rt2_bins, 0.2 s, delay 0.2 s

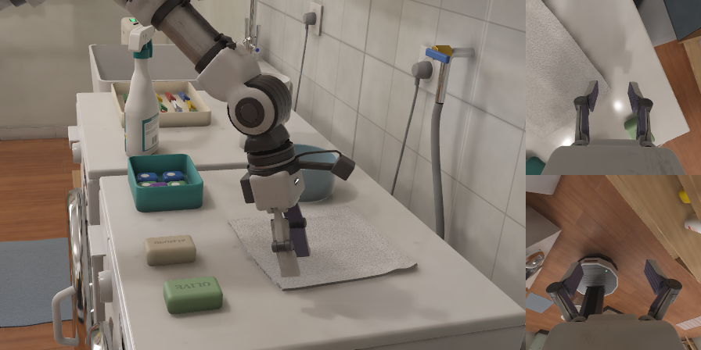R 679 -247 10, 0 0 -100, 0 -100 0, 96. L 636 538 63, 29 5 -96, 19 -98 1, 50. Camera 948 -196 502, -42 83 -37, 88 47 6

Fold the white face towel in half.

0 128 128 128 128 128 128 0 126 131 126 130 126 124 123
